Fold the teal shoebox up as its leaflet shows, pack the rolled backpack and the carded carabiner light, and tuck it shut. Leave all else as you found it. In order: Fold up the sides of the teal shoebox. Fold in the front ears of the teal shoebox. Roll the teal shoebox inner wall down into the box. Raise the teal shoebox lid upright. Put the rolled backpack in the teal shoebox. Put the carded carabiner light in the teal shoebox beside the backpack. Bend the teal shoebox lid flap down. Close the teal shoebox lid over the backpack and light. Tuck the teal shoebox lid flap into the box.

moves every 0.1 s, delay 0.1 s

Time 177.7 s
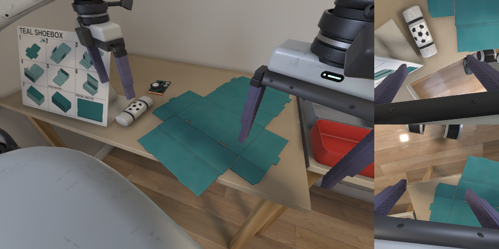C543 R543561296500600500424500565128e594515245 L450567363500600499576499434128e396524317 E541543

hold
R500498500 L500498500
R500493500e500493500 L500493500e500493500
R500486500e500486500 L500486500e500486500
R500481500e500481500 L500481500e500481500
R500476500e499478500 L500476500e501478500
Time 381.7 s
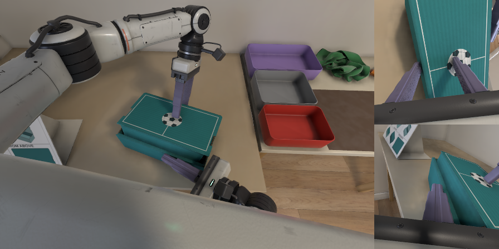C558 R485616297420527554554492584000e586605202 L497617337483588457469453417070e450548319 E512558

L498503494
L498503494
L498504494
L498504494
hold
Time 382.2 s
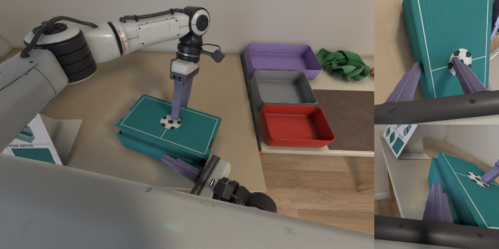C558 R485616297420527554554492584000e586605202 L496616336483589457469454417069e448548319 E512558

hold
L499503497
hold
hold
L499504497
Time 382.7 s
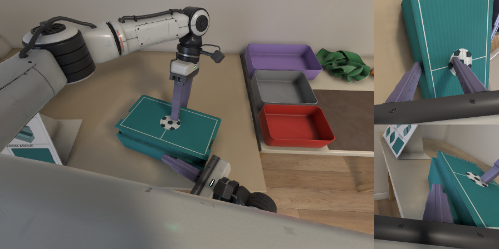C558 R485616297420527554554492584000e586605202 L496616335483589457469454417069e447548319 E512558

L498504497
hold
L498505497
hold
L498506497
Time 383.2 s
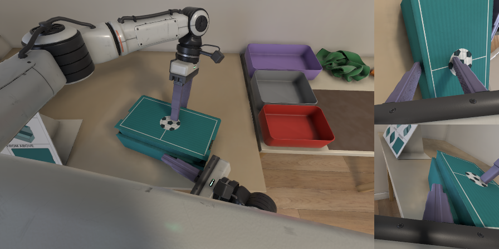C558 R485616297420527554554492584000e586605202 L496617335483589457468454417069e447548319 E512558

L498507496
L498507496
L499507497
L499508497
L498508497
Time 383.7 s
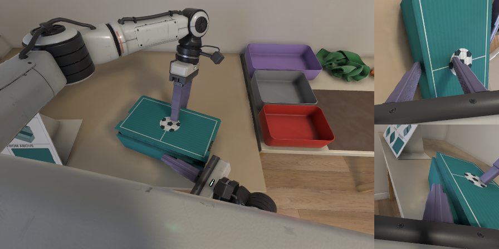C558 R485616297420527554554492584000e586605202 L496617335483589457468454417069e447549319 E512558

L498509497
hold
L498510498
L498510497
L498509497
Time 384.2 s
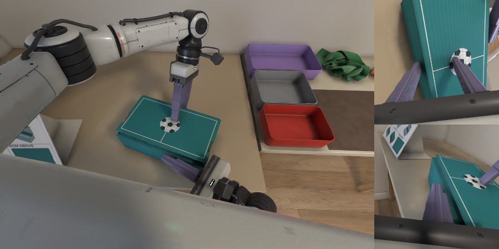C558 R485616297420527554554492584000e586605202 L496618335483589457468454417069e447549319 E512558

hold
L498508496
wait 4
L498509496
L498510497
L498511497
hold
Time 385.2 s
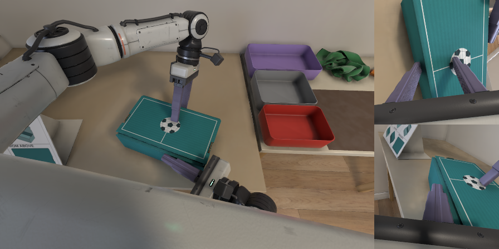C558 R485616297420527554554492584000e586605202 L496619335483588456469453417069e448550319 E512558

L498510496
L498511496
hold
L498512496
hold
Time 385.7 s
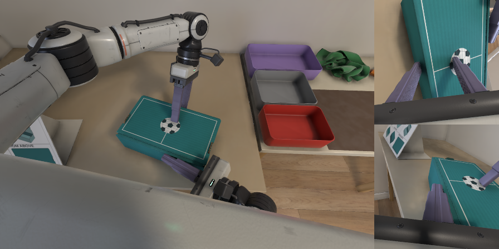C558 R485617297420527554554492584000e586605202 L496619335483588456469453418069e448550319 E512558

hold
L497512496
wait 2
L498512497
L498511497
R502502502 L498509498
R502502501 L499507499
R501501501 L499505499
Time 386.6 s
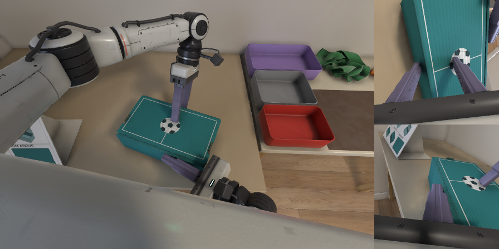C558 R485616297420527554554492584000e586605202 L496619335483588455469452418069e449550319 E512558

R501500500 L499504500
R500500499 L499502501
R500499498 L500501502
L500499503
R500499498e504498502 L501497503
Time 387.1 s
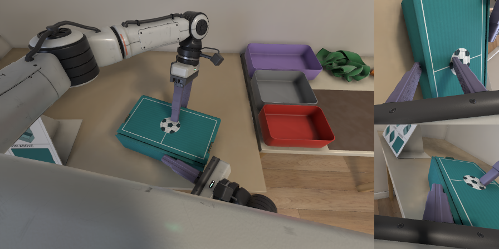C558 R486616296421528555555492583000e585605200 L496619335483588455469452418068e449550319 E512558

R499499498e504498502 L501496503
R499499498e501499500 L502496502
Re502499501 L501497502
R499500499 L500498502
hold
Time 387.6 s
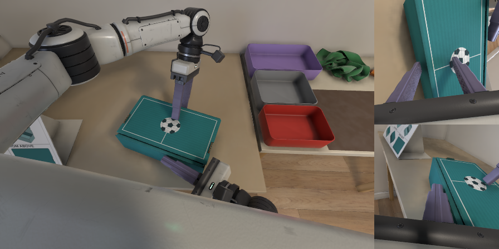C558 R485616296421528555555492583000e586604200 L496617336483588456469453418068e450549319 E512558

hold
hold
R504500499 L500498502
R508499497 L501496503
R514498494 L503493505
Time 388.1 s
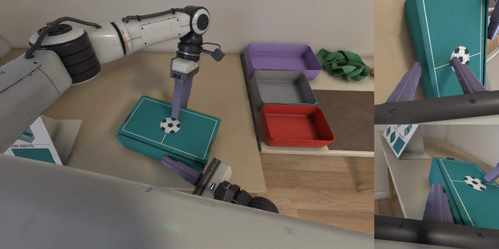C558 R486616295421528555555492583000e587604200 L496616337483588456469453418068e450548319 E512558

R518498492 L504490507
R523498489 L504486508
R528498487 L502483509
R531497487500498500500 L501482507
R530496488500497500514 L501483503
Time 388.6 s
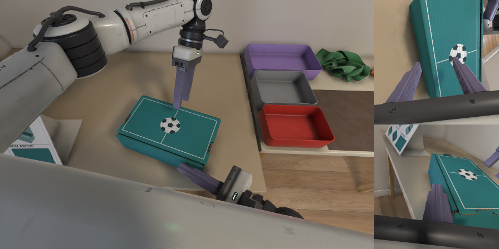C558 R499615289421528554554492584000e601596197 L498609341483588456469453418068e454545319 E512558

R525498490500497500506 L500485501e498489501
R520498491501497501500e541463524 L498488500e496488502
R517497492501496501506e541458535 L498489499e495489502
R517500496500498499500e536459539 L498490499e496491501
R516501497499499499500e525462536 L498492500e497493501
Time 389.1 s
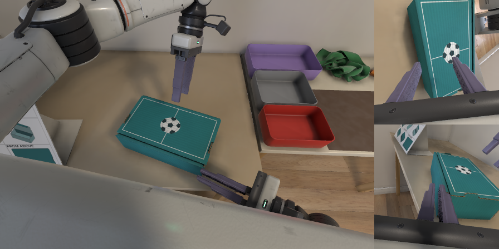C558 R512613284418527550549491587002e625576207 L497601342483588456469453417068e453539320 E512558

R512499496499498500500e518468527 L498494500e498494501
R511498495500497501500e511475518 L498494500e498493501
R511499495e508479512 L497493501e497493501
R515499494500497500515e508476508 L496490500e496491501
R522496492500495500500e509468505 L494486500e494486501
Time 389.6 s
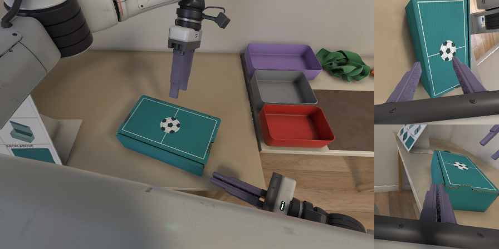C558 R519612282416527547547492588014e634559220 L496597342483588456469453418068e452535320 E512558

R528495492500493500516e508466500 L493482501e493483500
R530495493500493500500e506470494 L491482501e492483500
R526496494499494500510e504475496 L491484500e493484500
R520496497499495500500e503479502 L493487499
R516497500500496500505e501485507 L495489499
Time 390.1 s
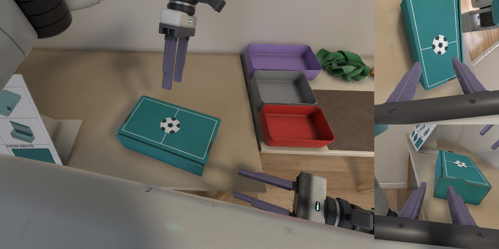C558 R534610278412528538537492593045e638542219 L492588342483588456469453417068e448526320 E512558

R510499500e501490505 L496491500
R503500500 L497494499
L498497499
hold
hold
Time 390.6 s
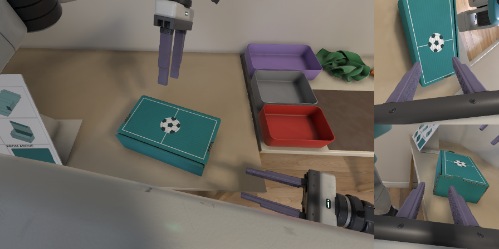C558 R538609278411528535534492594050e639538220 L490585342483588456469453418068e446524320 E512558

hold
hold
hold
hold
hold
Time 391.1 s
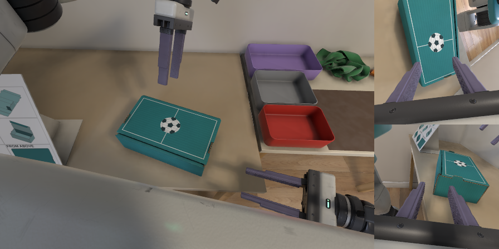C558 R538609278411528535534492594050e639538220 L490585342483588456469453418068e446524320 E512558

hold
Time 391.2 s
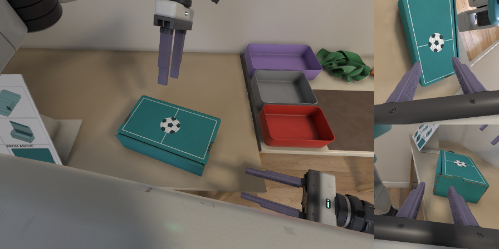C558 R538609278411528535534492594050e639538220 L490585342483588456469453418068e446524320 E512558

hold
hold
hold
hold
hold
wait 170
done
